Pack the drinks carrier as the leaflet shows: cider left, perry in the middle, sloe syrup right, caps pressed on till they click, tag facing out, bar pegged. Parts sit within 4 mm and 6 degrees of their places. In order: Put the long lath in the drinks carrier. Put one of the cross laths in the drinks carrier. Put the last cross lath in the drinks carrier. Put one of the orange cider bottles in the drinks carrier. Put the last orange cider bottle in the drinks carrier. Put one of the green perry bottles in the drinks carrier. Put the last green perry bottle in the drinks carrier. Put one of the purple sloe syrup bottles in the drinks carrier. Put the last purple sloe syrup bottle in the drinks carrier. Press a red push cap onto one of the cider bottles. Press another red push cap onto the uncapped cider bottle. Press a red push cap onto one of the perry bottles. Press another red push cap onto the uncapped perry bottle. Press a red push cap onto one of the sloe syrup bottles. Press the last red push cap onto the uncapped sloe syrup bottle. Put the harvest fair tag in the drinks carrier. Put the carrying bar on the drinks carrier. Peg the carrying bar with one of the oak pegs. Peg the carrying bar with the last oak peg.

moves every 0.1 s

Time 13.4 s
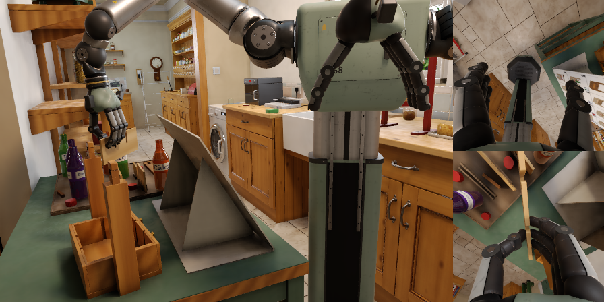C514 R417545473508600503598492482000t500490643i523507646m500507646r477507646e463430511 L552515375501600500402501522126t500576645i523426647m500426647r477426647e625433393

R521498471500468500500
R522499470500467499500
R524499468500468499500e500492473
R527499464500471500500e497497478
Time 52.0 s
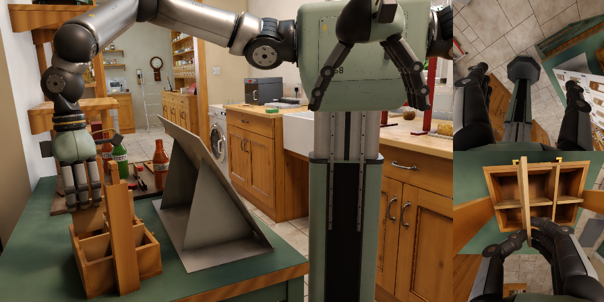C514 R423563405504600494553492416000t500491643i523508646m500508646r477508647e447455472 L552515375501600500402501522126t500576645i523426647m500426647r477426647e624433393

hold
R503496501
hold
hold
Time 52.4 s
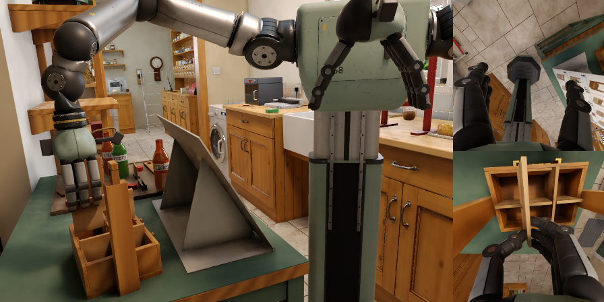C514 R424562405504600494553492416000t500491643i523508646m500508646r477508647e447455473 L553515375501600500402501522126t500576645i523426647m500426647r477426647e625433393

hold
hold
hold
hold
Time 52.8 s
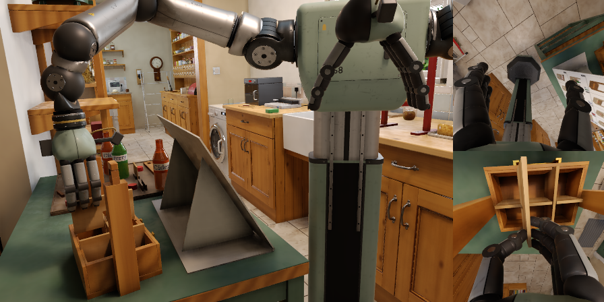C514 R423562405504600494553492416000t500491643i523508646m500508646r477508647e447455473 L552515375501600500402501522126t500576645i523426647m500426647r477426647e625433393

R499496501499500493500
R496494501498500487500
R497495501498500491500
hold
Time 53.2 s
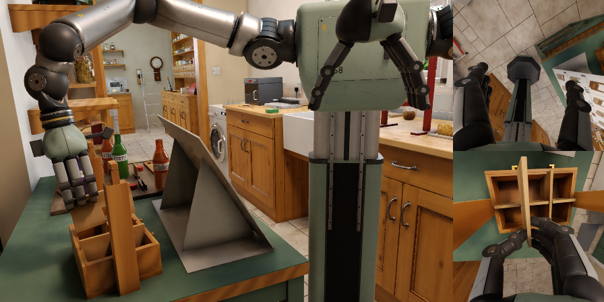C514 R422561405517598492552485416000t500491643i523508646m500508646r477508647e446456472 L552515375501600500402501522126t500576645i523426647m500426647r477426647e625433393

R502498501500500499500
R502498501
hold
hold
hold
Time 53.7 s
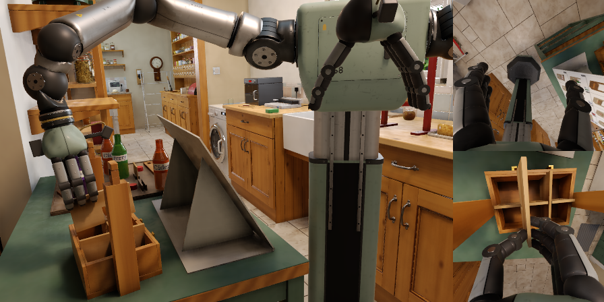C514 R422560405517598492552484416000t500491643i523508646m500508646r477508647e446456471 L552515375501600500402501522126t500576645i523426647m500426647r477426647e625433393

hold
hold
R502501502498501501500
R503504502496501501500
R502505502
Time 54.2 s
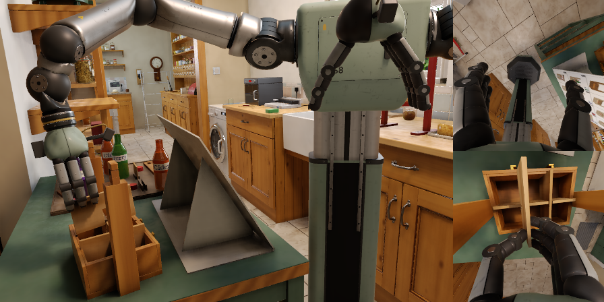C514 R423562405516598489551482416000t500491643i523508646m500508646r477508647e446458474 L552515375501600500402501522126t500576645i523426647m500426647r477426647e625433393

R501505501
R500503500
R500501500
R501501501499500502500
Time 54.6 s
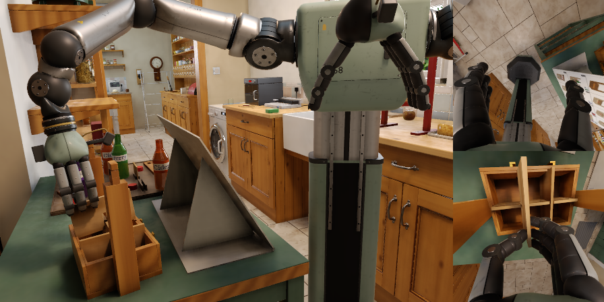C514 R422564405517598489551482416000t500491643i523508646m500508646r477508647e445459474 L552515375501600500402501522126t500576645i523426647m500426647r477426647e625433393

R503501502497501504500
R504501503497501505500
R504502503498500505500
R503503502
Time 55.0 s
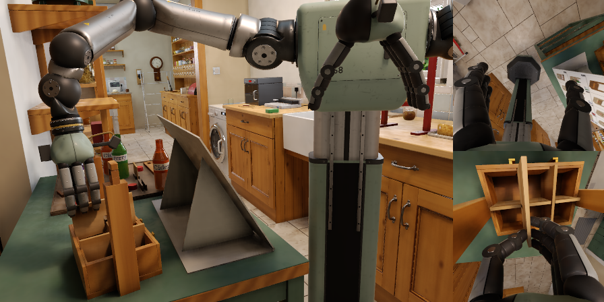C514 R423565405510598485552482416000t500491643i523508646m500508646r477508647e444460479 L552515376501600500402501522126t500576645i523426647m500426647r477426647e625433393

R502502501499500501500
R502501501
hold
hold
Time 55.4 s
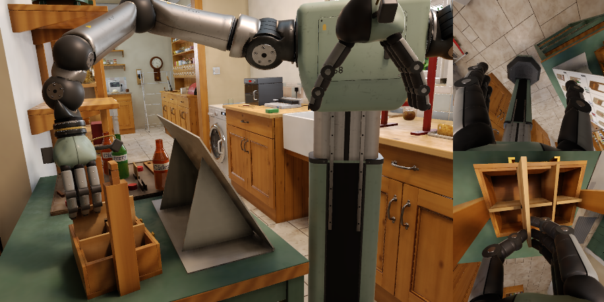C514 R423566405510598484552482417000t500491643i523508646m500508646r477508647e444461480 L552515375501600500402501522126t500576645i523426647m500426647r477426647e625433393

hold
hold
hold
hold
R501510502
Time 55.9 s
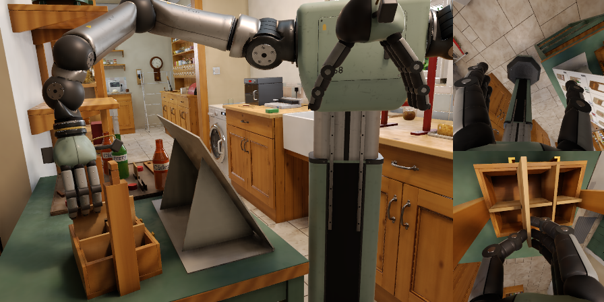C514 R423566405510598484552481417000t500491643i523508646m500508646r477508647e444461480 L552515375501600500402501522126t500576645i523426647m500426647r477426647e625433393

R501521502
R501525501
R501522501
R501512501
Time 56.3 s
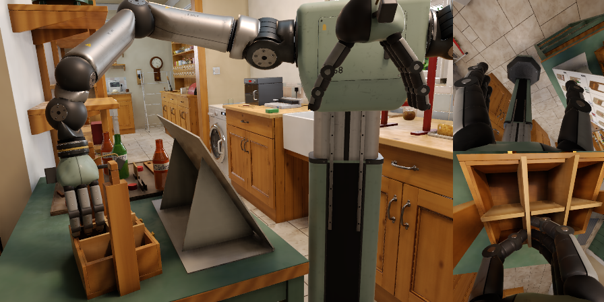C514 R423576405510598484552482417000t500491643i523508646m500508646r477507646e443465477 L552515375501600500402501522126t500576645i523426647m500426647r477426647e625433393

hold
R501502502
hold
Rt500521488i500487494m500487494r500486494
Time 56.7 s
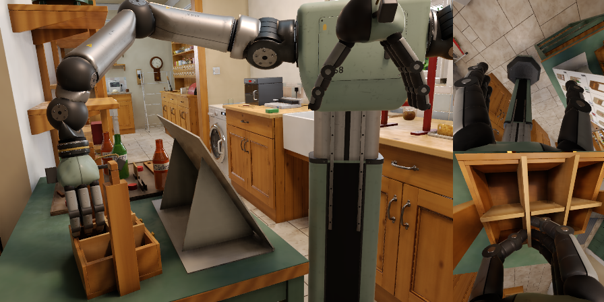C514 R423576405509598484552481417000t500491643i523508646m500508647r477507646e443465477 L552515376501600500402501522126t500576645i523426647m500426647r477426647e624433393

Rt500507497i500496498m500495498r500495498
R501501502t500499500i500501500m500501500r500501500
hold
R501500502i500501500m500501500r500501500
R501499502t500499500m500501500r500501501
Rt500498500i500503500m500503500r500503501
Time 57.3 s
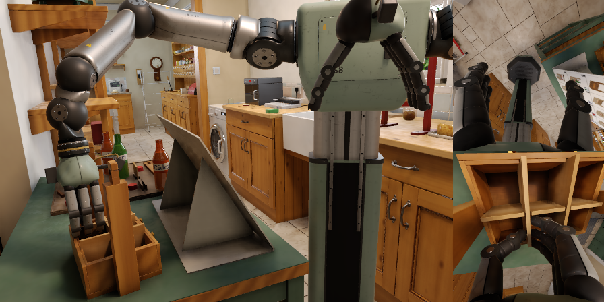C514 R423576405510598484552481417004t500488643i523511647m500510647r477509646e443465477 L552515375501600500402501522126t500576645i523426647m500426647r477426647e625433393

Rt500493500i500507499m500507499r500509500
Rt500491501i500506500m500506500r500511500
Rt500494501r500510500
Rr500505500
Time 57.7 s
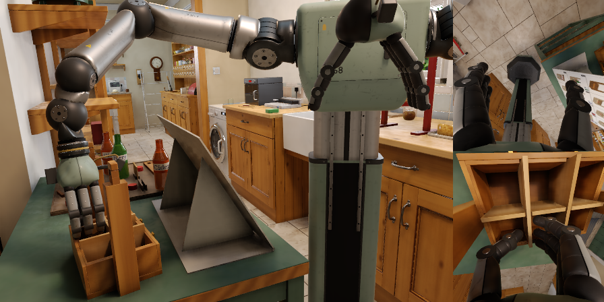C514 R423577405510598484552482417017t500481644i523516646m500516647r477519646e443465477 L552515375501600500402501522126t500576645i523426647m500426647r477426647e625433393

R502495501t500500501r500499500
R502485501
R501475501
R499467503
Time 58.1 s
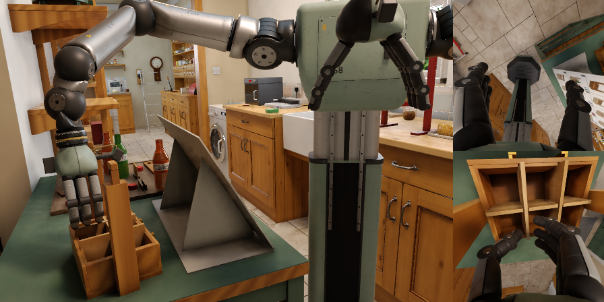C514 R423569405510598484552481417017t500481645i523517647m500516647r477517646e443463479 L552515375501600500402501522126t500576645i523426647m500426647r477426647e625433393

R496464506
R489467510
R482473514
R480482515
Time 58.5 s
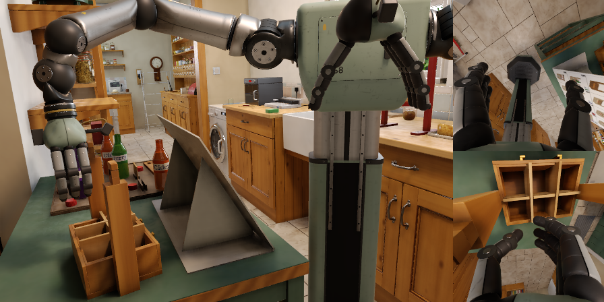C514 R417557410510598484552481417017t500481645i523517647m500516647r477517646e444459484 L552515376501600500402501522126t500576645i523426647m500426647r477426647e625433393

R483490514
R491495509
hold
hold
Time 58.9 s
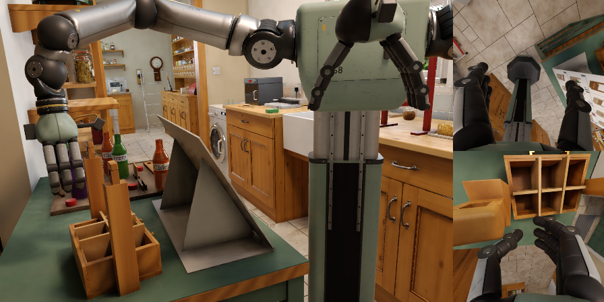C514 R413555412510598484552481417017t500481645i523517647m500516647r477517646e445458485 L552515375501600500402501522126t500576645i523426647m500426647r477426647e625433393

R502499501
Ri500501500m500501500
R501499501t500492503i500512503m500509502r500513504
Rt500473506i500539504m500527505r500542504
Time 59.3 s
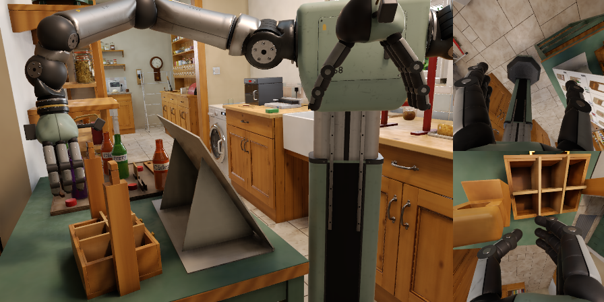C514 R413555412510598484552482417025t500478646i523523649m500521648r477524649e445458484 L552515375501600500402501522126t500576645i523426647m500426647r477426647e625433393

Rt500457503i500564495m500545502r500568493
Rt500452497i500569482m500547497r500568480
Rt500464495i500549479m500533495
Rt500479495r500521486
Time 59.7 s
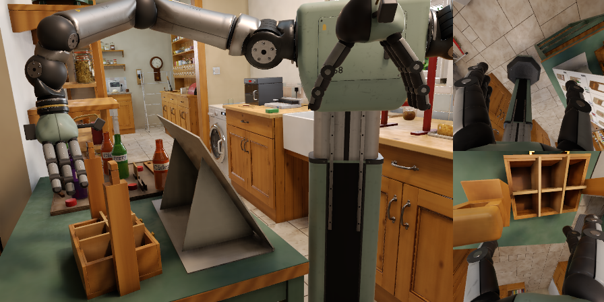C514 R413555412510598484552482417122t500431647i523597634m500571648r477596634e445458484 L552515375501600500402501522126t500576645i523426647m500426647r477426647e625433393

Rt500490497i500510492r500510492
Rt500495498r500505497
R500498502t500499499m500499500r500503498
R491494509500498500500t500504499m500495499
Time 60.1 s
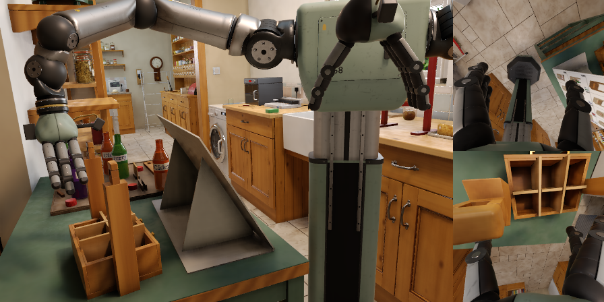C514 R412555412510598484552482417126t500426645i523602629m500573647r477603629e445458484 L552515375501600500402501522126t500576645i523426647m500426647r477426647e625433393

R481488517501495500500t500507500m500492500
R472483524501493501500t500509499m500490499
R466481529501491501500t500510500m500490500
R464480532501490501500t500509500m500490500
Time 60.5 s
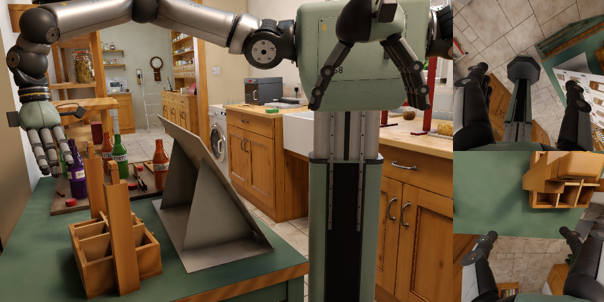C514 R398548423511599487562483423105t500437645i523603629m500560647r477603629e446455483 L552515376501600500402501522126t500576645i523426647m500426647r477426647e625433393

R465481534501490502500t500507500m500490500
R469483537502489502500t500506500m500489500
R474485542502489502500t500506500m500489500
R481487547501489502500t500507499m500488500
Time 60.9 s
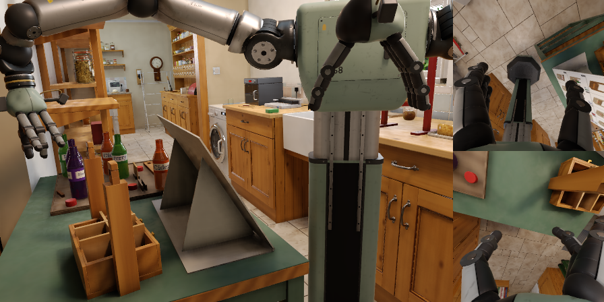C514 R384541439511599490574486434086t500444646i523603629m500547647r477603629e447452479 L552515375501600500402501522126t500576645i523426647m500426647r477426647e625433393

R487490550501488502500t500508499m500488500
R493494552502488502500t500508500m500488500
R499497553502487502500t500508500m500489500
R503498553502487502500t500509500m500494500
